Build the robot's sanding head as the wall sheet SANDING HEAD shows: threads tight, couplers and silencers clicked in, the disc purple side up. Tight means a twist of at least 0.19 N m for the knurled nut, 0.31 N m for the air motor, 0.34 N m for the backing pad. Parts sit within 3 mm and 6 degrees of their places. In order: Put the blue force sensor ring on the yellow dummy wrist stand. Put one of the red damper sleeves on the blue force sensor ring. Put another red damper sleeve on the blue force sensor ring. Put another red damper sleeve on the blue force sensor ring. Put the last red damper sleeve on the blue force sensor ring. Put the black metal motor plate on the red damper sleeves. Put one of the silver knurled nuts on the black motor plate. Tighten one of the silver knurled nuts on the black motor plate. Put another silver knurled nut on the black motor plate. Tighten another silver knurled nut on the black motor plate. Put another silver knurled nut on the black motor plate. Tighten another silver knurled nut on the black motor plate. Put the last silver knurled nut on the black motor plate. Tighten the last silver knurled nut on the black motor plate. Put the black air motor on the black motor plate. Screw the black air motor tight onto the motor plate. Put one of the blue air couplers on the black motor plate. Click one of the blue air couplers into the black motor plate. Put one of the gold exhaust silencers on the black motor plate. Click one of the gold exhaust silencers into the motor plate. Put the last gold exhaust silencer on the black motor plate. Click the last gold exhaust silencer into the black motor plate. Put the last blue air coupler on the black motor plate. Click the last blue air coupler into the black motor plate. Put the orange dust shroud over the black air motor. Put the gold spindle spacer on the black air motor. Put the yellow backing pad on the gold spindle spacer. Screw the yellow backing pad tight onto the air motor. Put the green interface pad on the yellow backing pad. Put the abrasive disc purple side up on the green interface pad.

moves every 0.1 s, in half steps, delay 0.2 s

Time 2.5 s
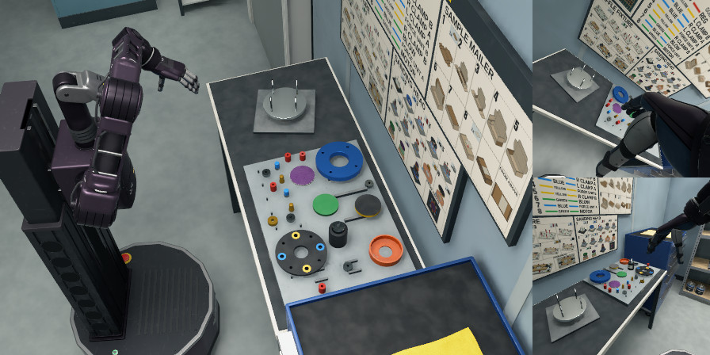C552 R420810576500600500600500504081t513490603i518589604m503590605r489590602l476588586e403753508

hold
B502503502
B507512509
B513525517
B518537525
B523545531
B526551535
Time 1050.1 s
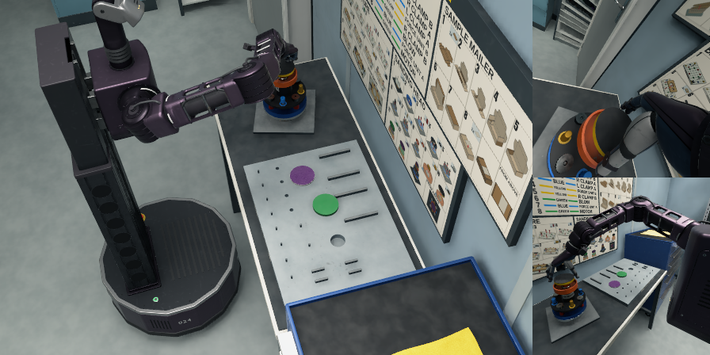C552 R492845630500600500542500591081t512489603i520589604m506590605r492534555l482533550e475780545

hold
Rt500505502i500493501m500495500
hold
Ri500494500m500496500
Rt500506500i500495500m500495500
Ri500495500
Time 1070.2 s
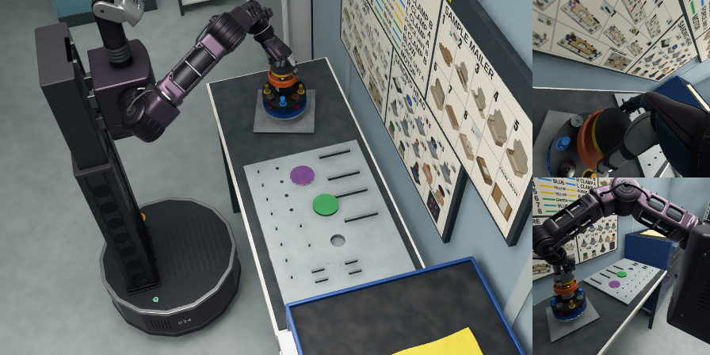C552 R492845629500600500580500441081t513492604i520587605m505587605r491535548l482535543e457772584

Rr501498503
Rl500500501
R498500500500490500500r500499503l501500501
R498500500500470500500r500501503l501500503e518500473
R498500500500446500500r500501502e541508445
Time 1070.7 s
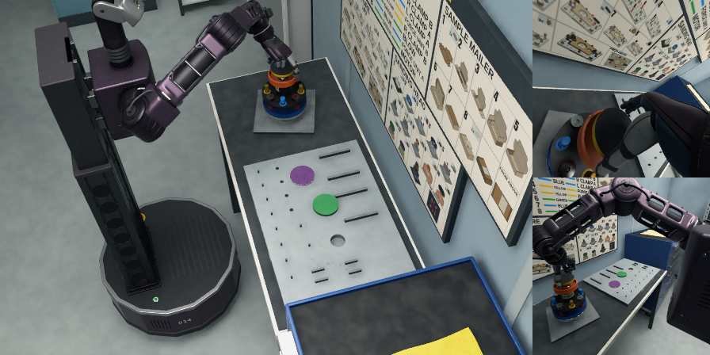C552 R492845629500600500582500442081t513489603i520589604m505590605r492533554l482533547e457772583

R498500498500422500500e561522419
R500498500500406500500
R500498502500400500500
R498500502500398500500
R496500502502398500500
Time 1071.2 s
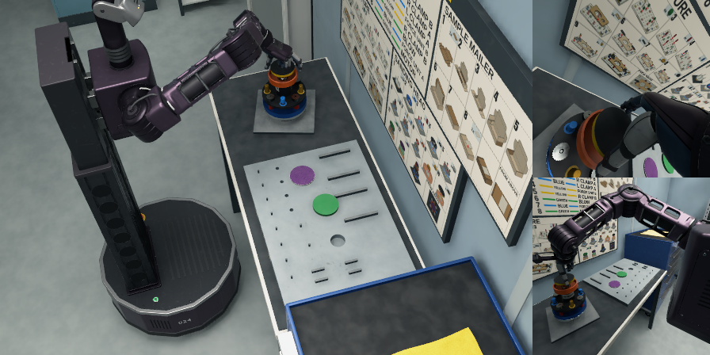C552 R492845629500600499600500506081t513489603i520589604m505590605r492534556l482533550e468774566

R496500500502398502500
R496500500500398502500
R498500502500410500500
R500498504502428500500
R500498504502454500500
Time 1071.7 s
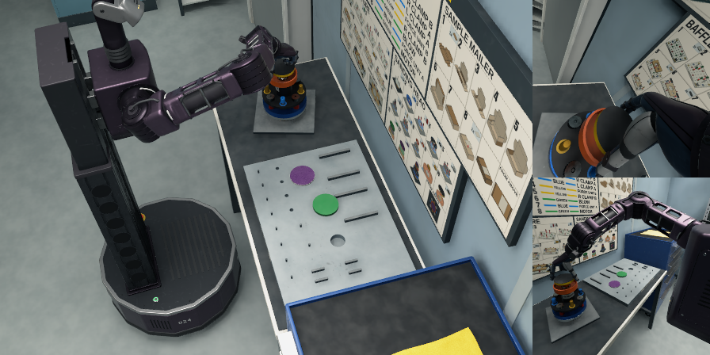C552 R492845630500600499559501580081t513489603i520589604m505590605r492534556l482533550e473778548

R500498502502478500500
hold
hold
hold
Rt500505501i500492501m500495500
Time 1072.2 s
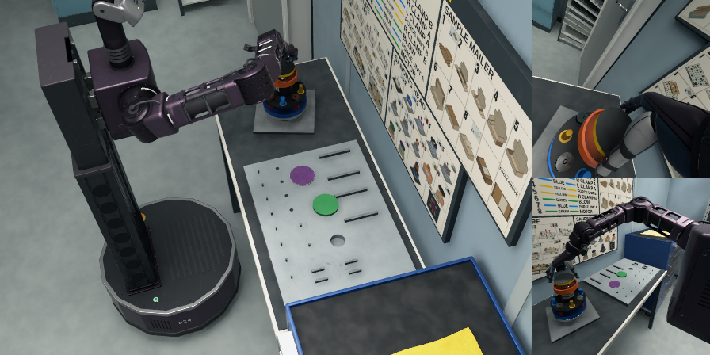C552 R492845630500600500541500591081t513489603i520589604m505590605r492534556l482533550e475781545

hold
Rt500506501i500494500m500495500
Rt500507500i500497500m500495500
Rt500506500i499500500m500495500
Rt500501500i500501500m500495500
Rt500503501i500498501m500499500
Rt500516501i500490501m500494500r500500499l500500499
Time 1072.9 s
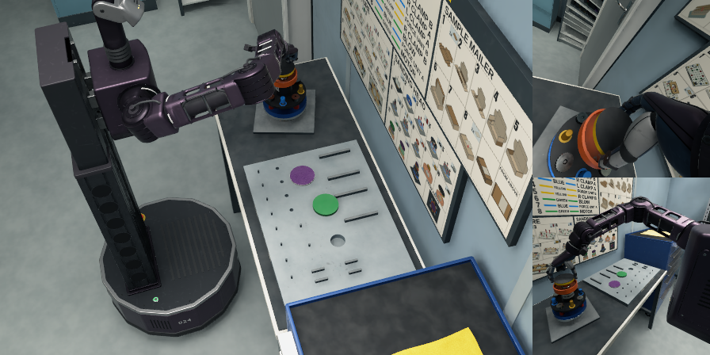C552 R492845630500600500541500591073t513496604i520582605m505582605r492534556l482533550e475781545

Rt501530499i499485501m500488499r500500497l500500498
Rt502539496i499481500m500482498
Rt502537496r500500497l500500498
R498498502500504500500l501500498
R498498502500516500500r500500498
R498500502500528500500r500500498l500500498
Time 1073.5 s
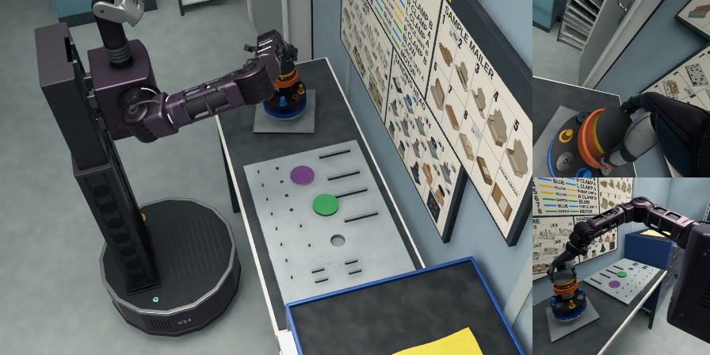C552 R492845630500600500542500591068t513500605i521580605m505581605r492534552l482533547e475780545

R498498502500536500500
R498498502500536500500r500500498l500500498
R498498502500524498500
hold
Rt503536496i497481501r500501499l500501499
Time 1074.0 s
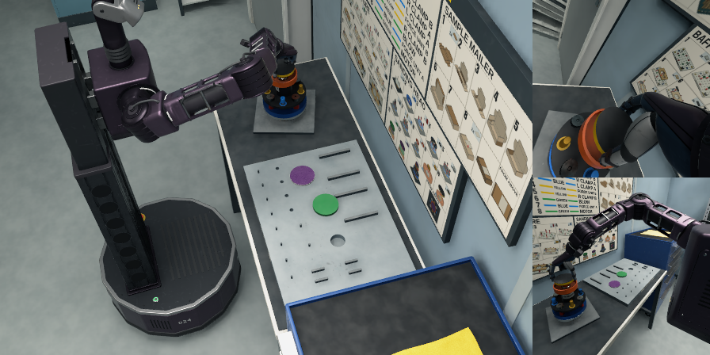C552 R492845630500600500563500578068t512500605i521580605m505581605r492534549l482533545e474778547

hold
hold
R500500502500516500500t504536496i497481500m500483499r499501499l500501499
R500500502498530500500
R498498502498538500500
R498498502500536500500
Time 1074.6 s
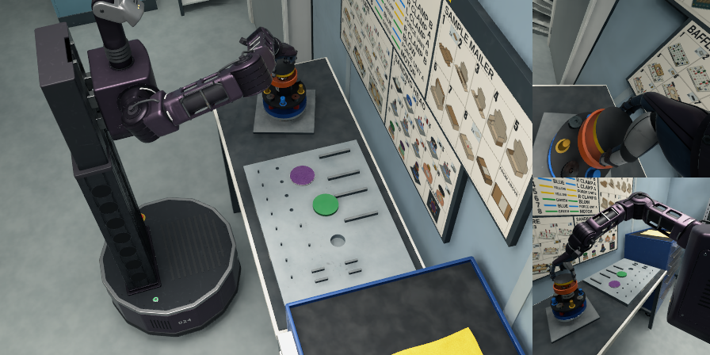C552 R492845630500600500571500570068t513499605i520580605m505580605r492535548l482535543e473777550

R498498502500524500500
hold
hold
hold
R500500500500514500500
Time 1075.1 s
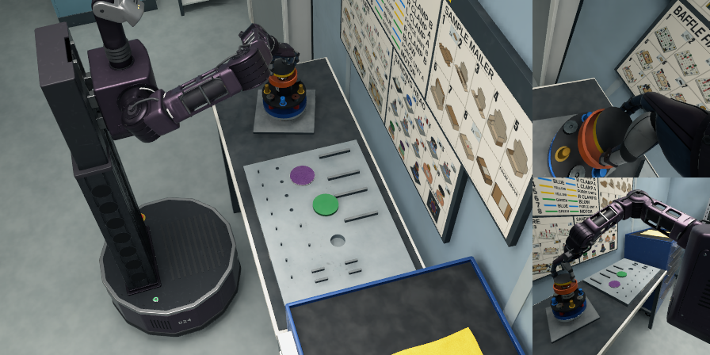C552 R492845630500600500582500557068t513499605i520580605m505580605r491535547l482535543e472776553

R500500500500530500500
R500498502500538500500e487488531
R500498502500536500500
R500498502500524500500
Rt501536496r500501499
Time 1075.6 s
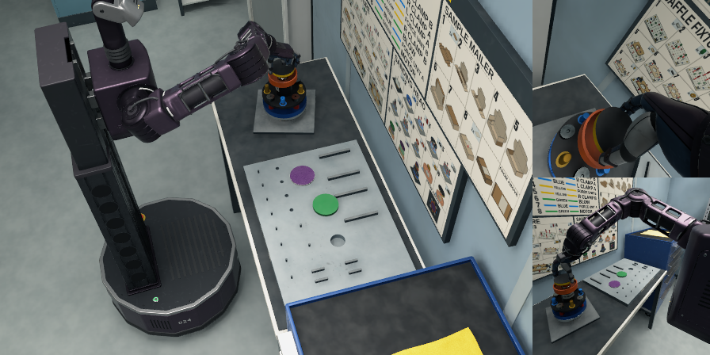C552 R492845629500600500593500537068t514499605i520580605m505580605r491535547l482535543e470774558

hold
hold
R500498500498516500500
R500498500498530500500
R500498500500538500500
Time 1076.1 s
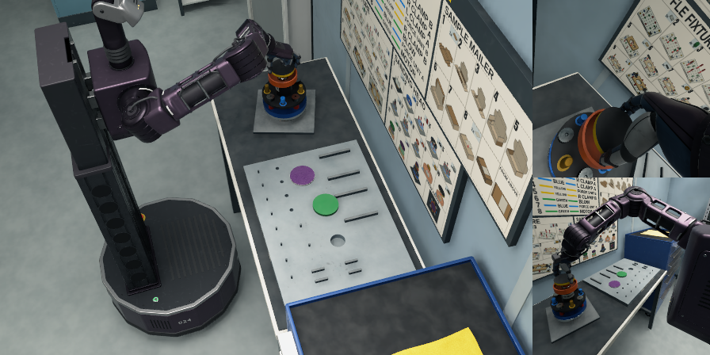C552 R492845629500600500596500529068t513499605i520580605m505580605r491536547l482535543e470774560

R500498500500536500500
R500498500500524500500
hold
hold
R500498498500516500500
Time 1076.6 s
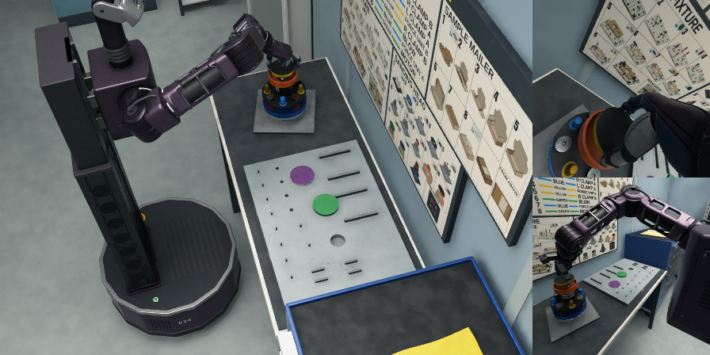C552 R492845630500600500600500507068t511499604i521580605m505580605r491536547l482535543e468774565

R500498498500528500500
R500498498500524500500t505536496
hold
hold
R500498498500516500500e501510508
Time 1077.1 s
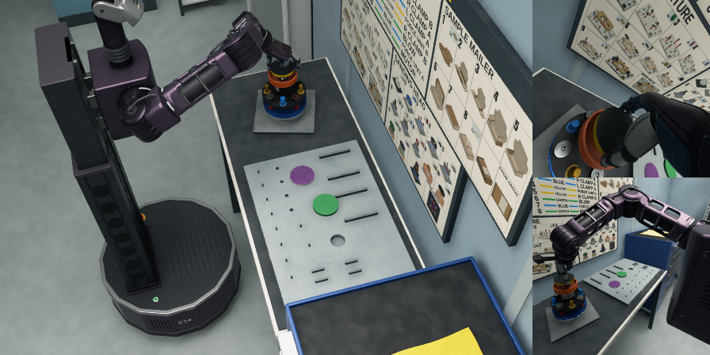C552 R492845630500600500600500493068t511499604i521580605m505580605r491536547l482535543e467774568

R500498498500528500500e501518516
R500498498500524500500
hold
Rt506536496i496482500
hold
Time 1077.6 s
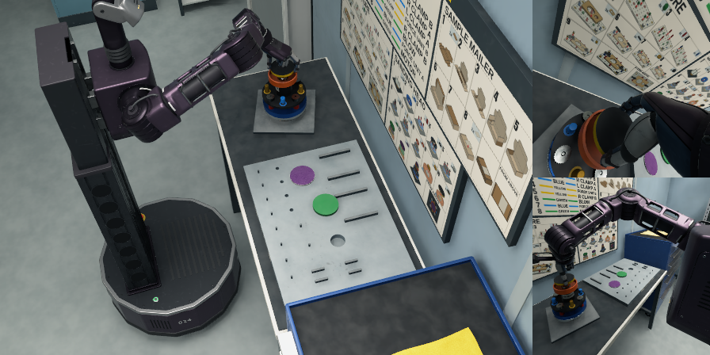C552 R492845630500600500598500480068t511499604i521580605m506580605r491536547l482535543e467777570

hold
R500498498500516500500e489492517
R500498498500530500500t507536496e479484530
R500498498500524500500e482488525
hold
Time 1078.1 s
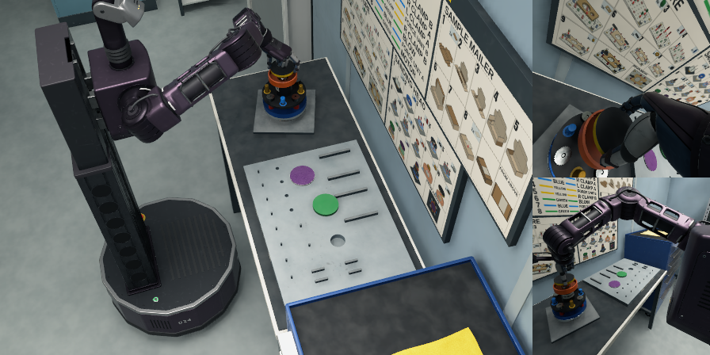C552 R492845630500600501596500471068t512499604i521580605m506580605r491536547l482535543e465775573

hold
hold
R500498498500518500500e488494519
R500498498500530502500e477490532
R500498498498526502500e482492527
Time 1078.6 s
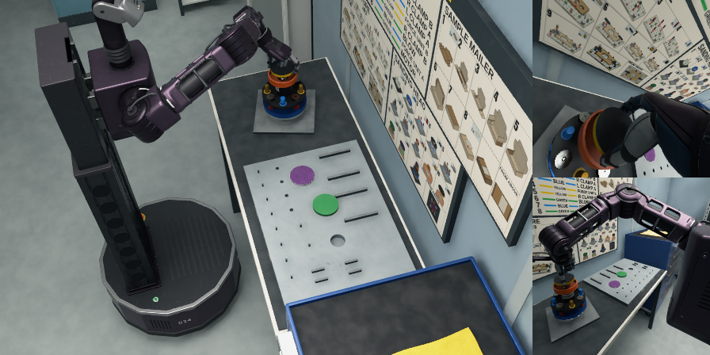C552 R492845629500600501594500465068t512499604i520580605m506580605r491536547l482535543e463774575

Rt509537496
hold
hold
Rt508528499i497487501m499487500
Rt503509501i499495501m499496500
Rt500499500i500501500m500501500
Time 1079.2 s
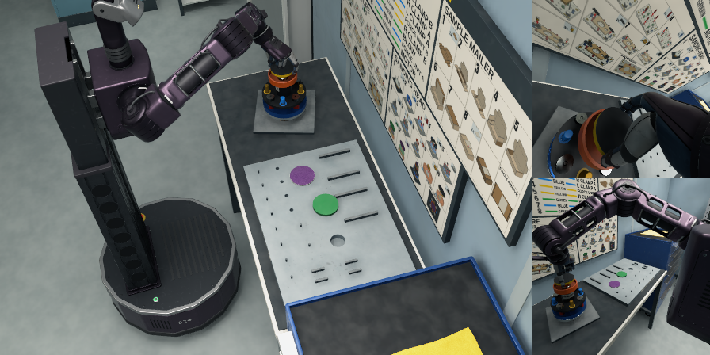C552 R492845629500600500590500455069t511499604i520580605m507580605r491536547l482535543e461773579

Rt500497500i500503500m500503500
Rt500496500i500504500m500505500
Rt502493499i500506500m500508500r500499503l500499503
Ri500506499m499506500
Rt502497499r500499505l500498505
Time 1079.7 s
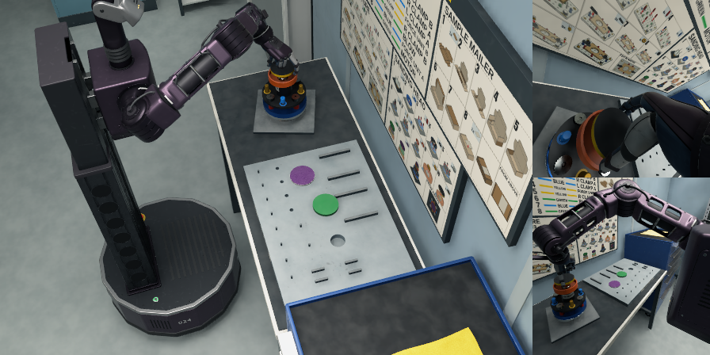C552 R492845629500600500589500454079t510493604i520584605m506585606r491536547l482535543e461773579

Rt501500500l500499503
Rl500500503
Rr500500502
hold
Rr500500502l501500501
Rr500499502l501499501
Rr500500501
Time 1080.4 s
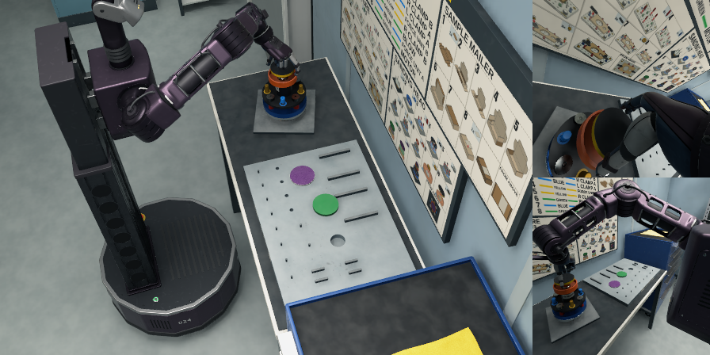C552 R492845629499600500589501454081t512489603i520589604m505589606r492534555l482533549e461773579

Rr500500501
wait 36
R498490500
R498480500
R498466494e489474491
R501458484e490464481
R509466459500496498500e508470452
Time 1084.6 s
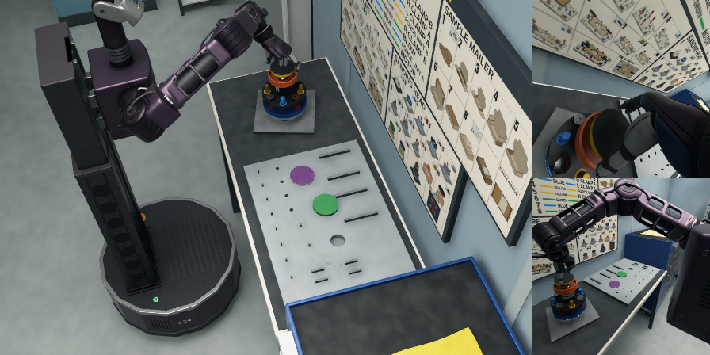C552 R492841629499600500589501454081t512489603i520589604m505589606r492534555l482533550e460771578

R518482431500490500500e522474428
R521496413500488500500e512464421
R521498409500488500500e506462422
R519500409500490500500e507472418
R521506411500490500500
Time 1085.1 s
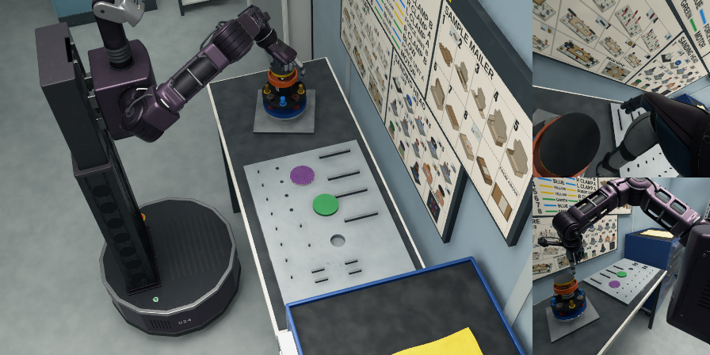C552 R496837612500600500592500461081t513489603i520589604m505589606r492534555l482533550e462762562

R523518414
R523528418498496500500
R521536419498496500500
R521538419500496500500
R521538417500496500500e517532419
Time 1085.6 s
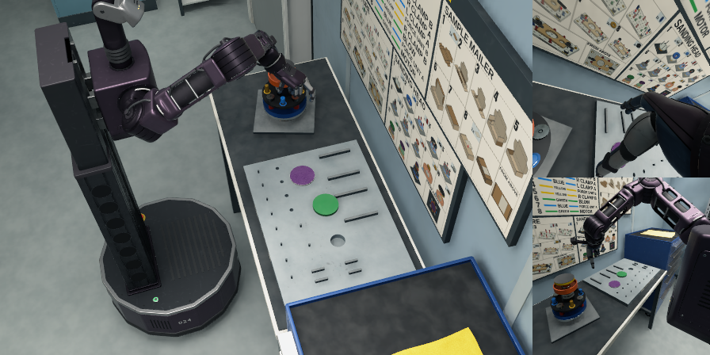C552 R502842590500600500594500467081t513489603i520589604m505589606r492534555l482533550e465762542

R521538419500496500500e515540415
R523538420e513550411
R523536420500496500500e505552412
R522536422e499556412
R520536421498496500500e491562411
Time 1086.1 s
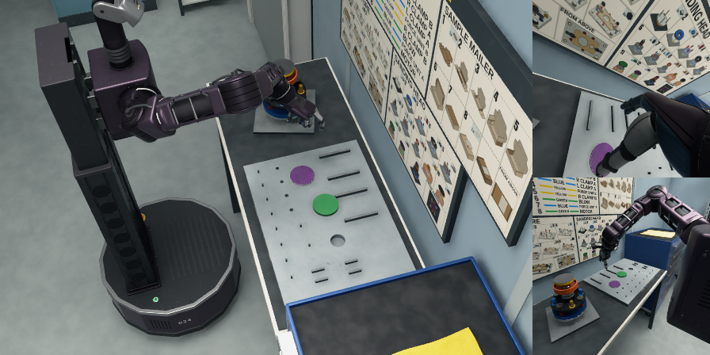C552 R508852569500600501595501470081t513489603i520589604m505589606r492534555l482533550e468772521

R521536419498496500500e485572409
R521536417e477570410
R521538415500498498500e471570415
R521540417500496498500e466568427
R518546425e467560441
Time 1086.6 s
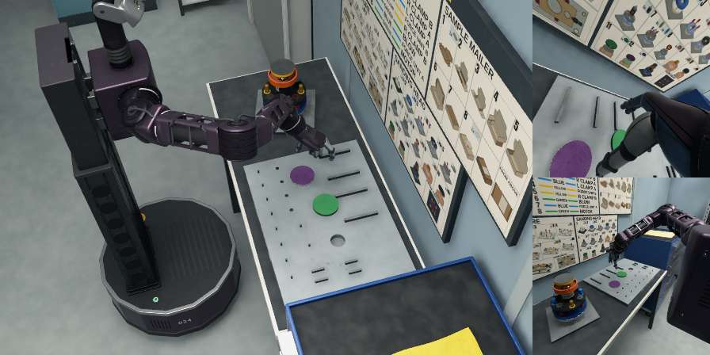C552 R514861548499600500596501473081t513489603i520589604m505589606r492534555l482533550e464789499

R517550433e472554456
R515550445e479546468
R510548455e482542474
R507542464
R504532472
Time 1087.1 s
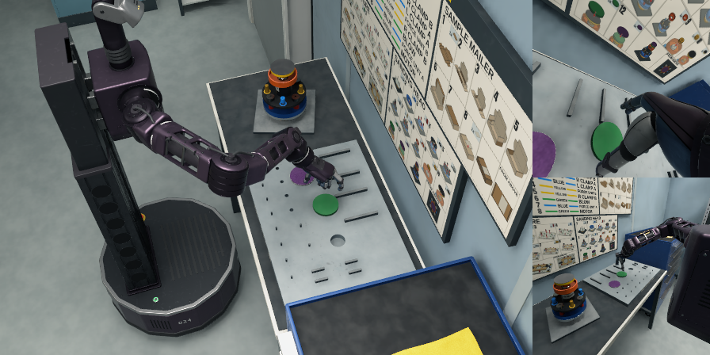C552 R518874531500600500597500474081t513490603i520589604m505589606r492534555l482533550e457802488

R503520482
R501512490
R500504496
hold
hold
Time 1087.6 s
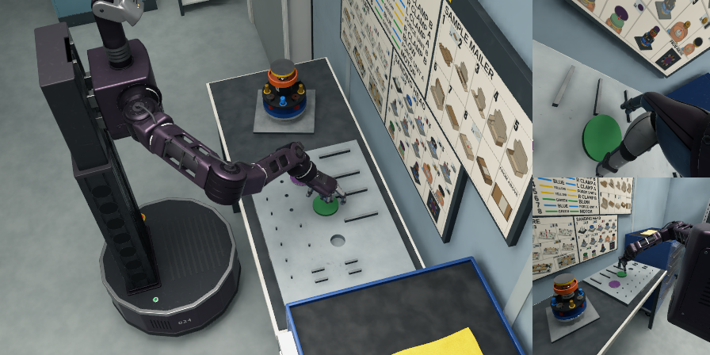C552 R519879527500600500597500474081t513490603i520589604m505589606r492534555l482533550e456805487

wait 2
R498502502
R498504504
R500508504
R500512504
R498518504
R498520504
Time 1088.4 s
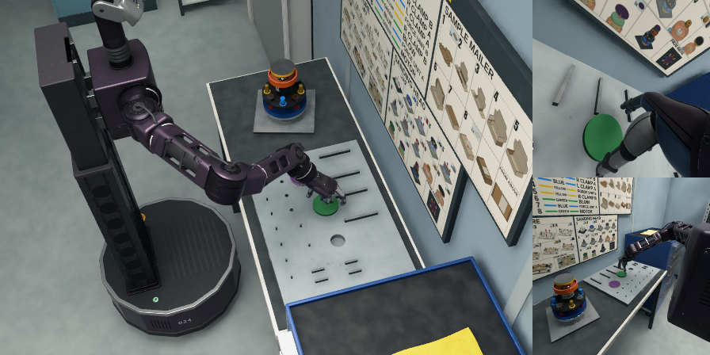C552 R519881527500600500597500474081t513489603i520589604m505589606r492534555l482533550e457806487

R500520502
R500520502
R498518502
R498516502
R498512502
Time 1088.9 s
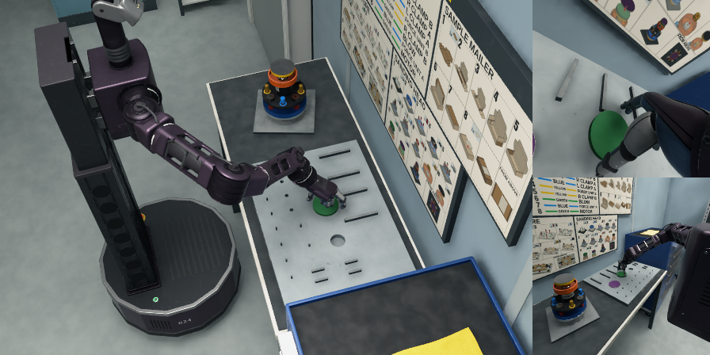C552 R519885527500600500597500474081t513489603i520589604m505589606r492534555l482533550e458808489

R498508502
R498506502
hold
hold
Rt500509501i500495501m500495500
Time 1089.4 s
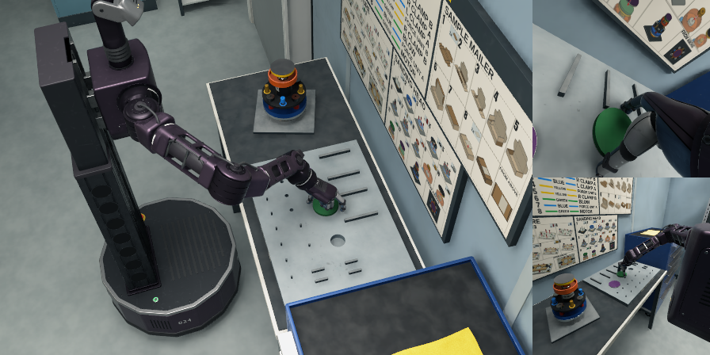C552 R519888527500600500597500474081t513489603i520589604m505590605r492534555l482533550e459809489

hold
Rt500508501i500494500m500495500
Rt500506500i500495500m500494500
Rt500502500i500499500m500494500
Ri500501500m500493500
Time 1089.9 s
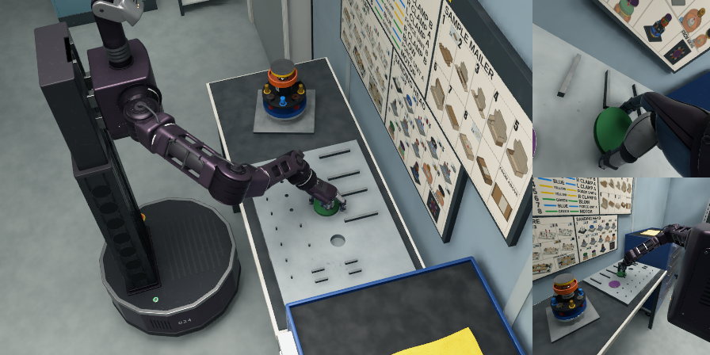C552 R519888527501600500597499474075t513497604i520583605m505588605r492534555l482533550e459809489

Rm500493501
Rm500493501
Rt500506501i499496501m500497501
Rt500510501i499495501m500496501r500500498l500500498
hold
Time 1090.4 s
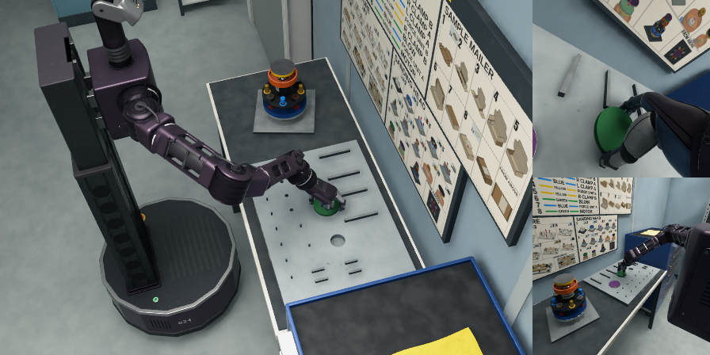C552 R519888527501600500597499474073t513498604i520583605m505583605r492534555l482533550e459809489

Rt500508501r500500498
Rr500500498l501500498
Rr500500498
hold
Ri500496501r500500498l500501499
R498500500
R498496500
R498492502
R498488502
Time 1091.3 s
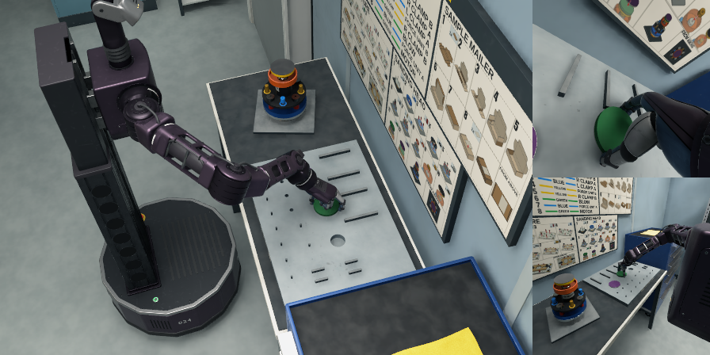C552 R519888527500600500597500474071t512499605i520583605m505583605r492534551l482534546e458809489

R498484502m500496500r500501499l500501499
R500484502
R500486500
R500488500
R498490500
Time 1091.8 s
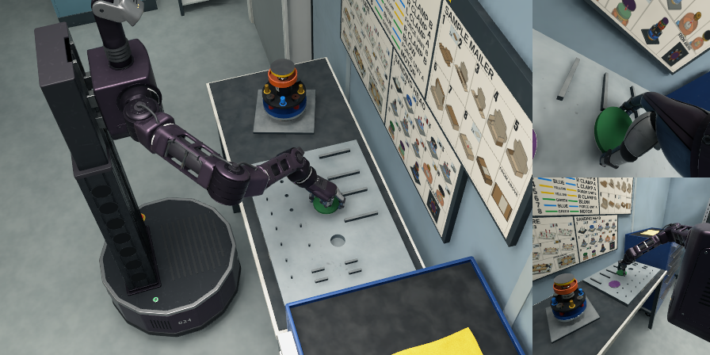C552 R519885527500600500597500474071t512499605i520583605m505583605r492535550l482535545e458808488

R498492502
R498494502
hold
hold
R500498502
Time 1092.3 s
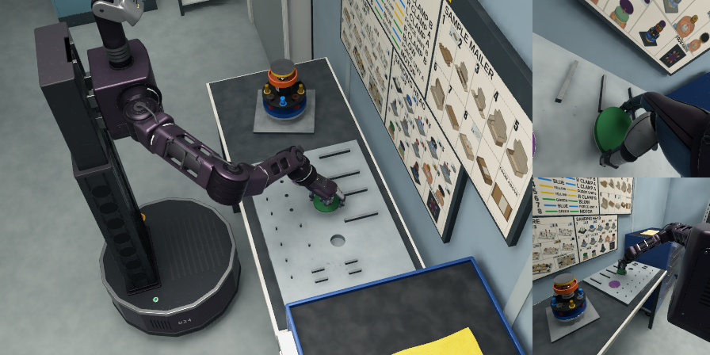C552 R519883527500600500597500474071t512499605i520583605m505583605r492535550l482535545e457807488

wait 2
R498498502
Re496508496
R498494506
R495490512
R492480521
R489476533500498500500
R488476545500492500500
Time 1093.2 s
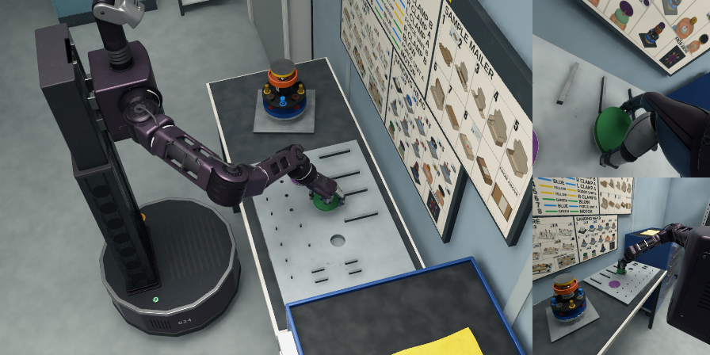C552 R519882529500600500597500474071t512499605i520583605m505583605r492535550l482535545e457807488

R485478555500486500500
R485482559500484500500
R485486561500482500500
R485486561500480500500
R483486561500480500500
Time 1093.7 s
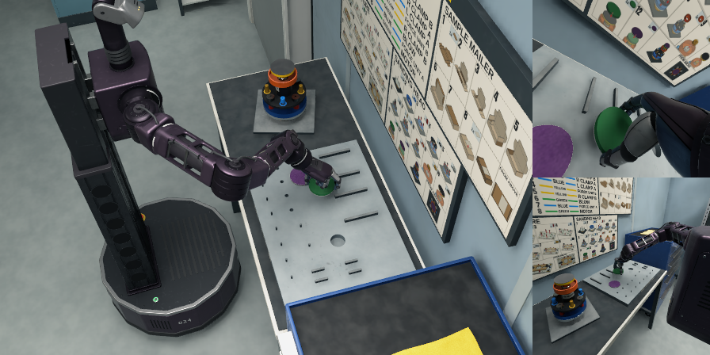C552 R516877541500600500599500483071t512499605i520583605m505583605r492535550l482535545e461806492

R483484561500482500500
R483484559500482500500
R486486553500484500500
R486490547500486500500
R489492539500488500500
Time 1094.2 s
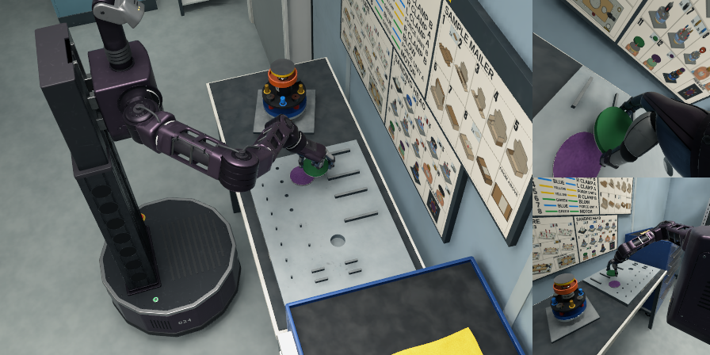C552 R512873556500600500600500500071t512499605i520583605m505583605r492535550l482535545e465805498

R489492531500490500500e509488515
R492494521500494500500
R495496514500496500500
hold
R498498502
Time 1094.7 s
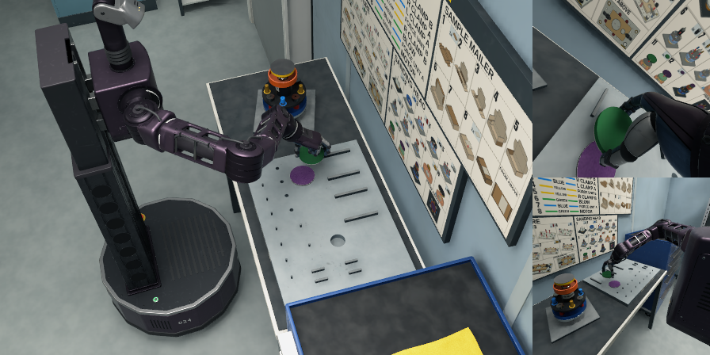C552 R510872564500600500600500509071t512499605i520583605m505583605r492535550l482535545e468803502

hold
hold
R498494506
R497490510500498500500
R492480519
R490472527500496500500
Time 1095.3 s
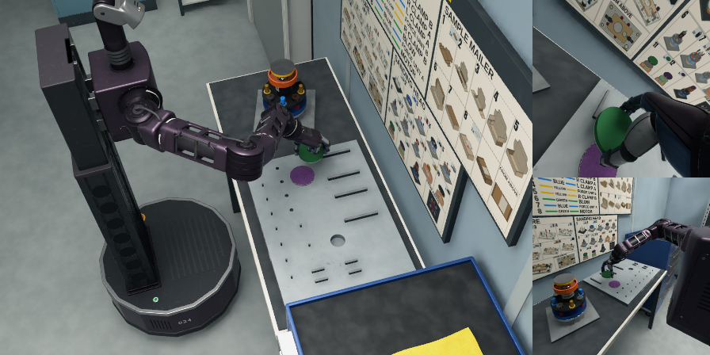C552 R510871565500600500600500510071t512499605i520583605m505583605r492535550l482535545e468802502

R489462535500494500500
R489458541500494500500
R486456543500494500500
R486456543500494500500
R486454543500494500500
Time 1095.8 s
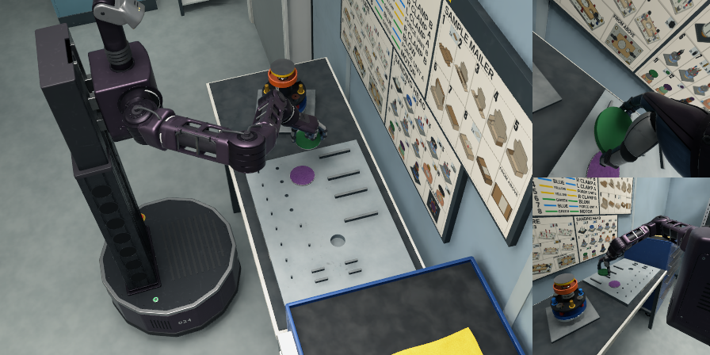C552 R508862574500600500599500514071t512499605i520583605m505583605r492535550l482535545e470798507

R484454543500494500500
R484456543500494500500e508464531
R484456543500494500500e503450536
R486456543500494500500e501452536
R486456543e501462534
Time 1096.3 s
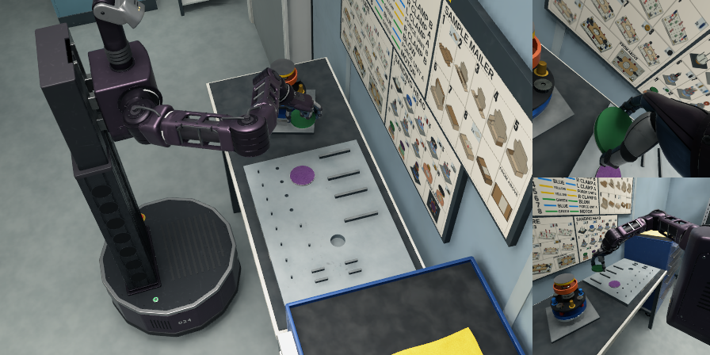C552 R505851584500600500598500519071t512499605i520583605m505583605r492535550l482535545e472789515

R487454541500494500500e499456536
R486458543500494500500e495454536
R484466547500494500500
R482476551500496500500
R479486555498496500500e504480552
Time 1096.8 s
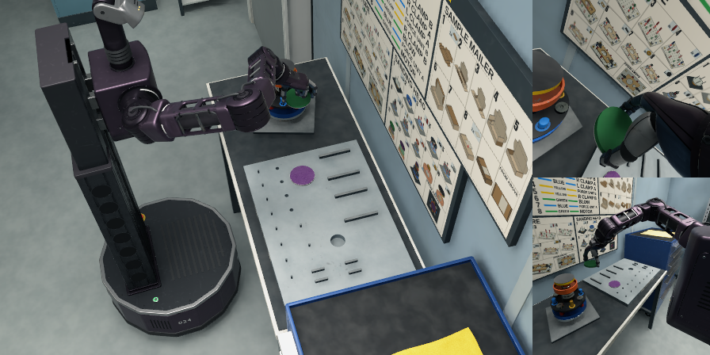C552 R502840595500600500597500524071t512499605i520583605m505583605r492535550l482535545e472779524

R479494559e497470562
R479496560500498500500e495474562
R479496559500496500500
R479494559
R479496559498496500500
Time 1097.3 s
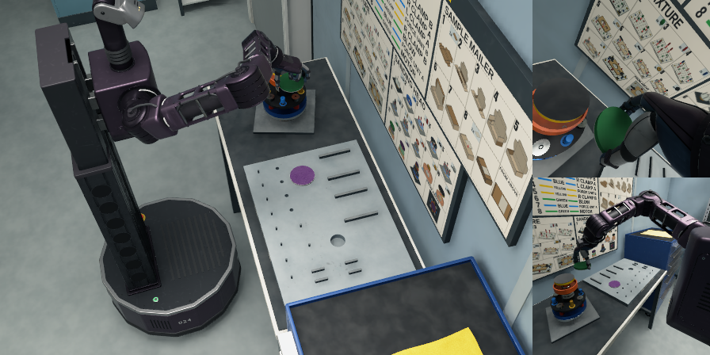C552 R497838610500600499596501526071t512499605i520583605m505583605r492535550l482535545e472774538

R477496558
R477498556
R480500553500498500500
R484504547
R489506535
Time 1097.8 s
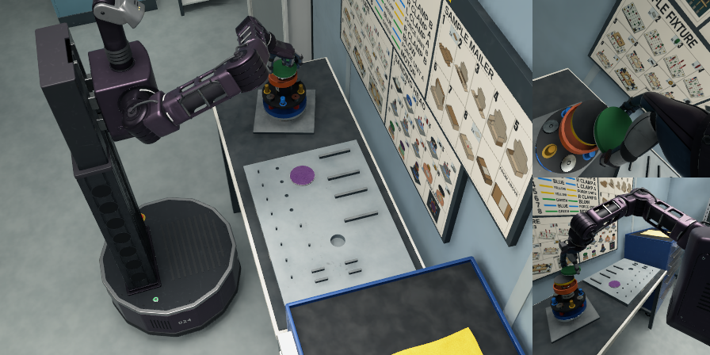C552 R492838624499600498596501528071t512499605i520583605m505583605r492535550l482535545e471774552

R492506525
R495506516
R497506508
R498504502
hold
